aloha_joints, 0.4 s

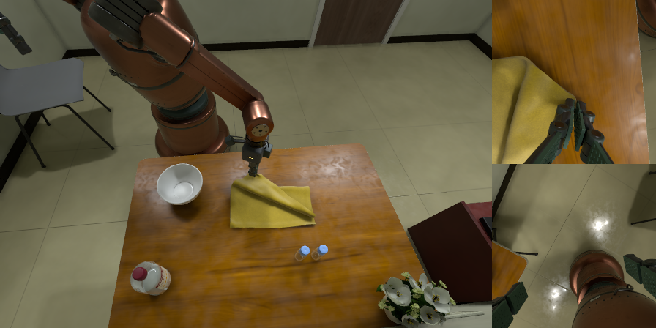R joints 153 39 -91 74 -45 100 -112, 504 81 391, 0 0 -100, 0 -100 0, 138. L joints 151 65 105 121 63 44 -30, 226 695 23, 0 0 -100, -95 -32 1, 3. Torso joints 122. Camera 586 941 739, -43 -33 -84, -63 77 1
[2.635, 1.133, 1.833, 2.109, 1.094, 0.764, -0.527, 0.02, 2.666, 0.683, -1.586, 1.287, -0.782, 1.747, -1.957, 1.00, 0.122]

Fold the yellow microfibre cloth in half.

[2.618, 1.076, 1.806, 2.079, 1.045, 0.843, -0.456, 0.00, 2.665, 0.684, -1.586, 1.288, -0.782, 1.747, -1.957, 1.00, 0.122]
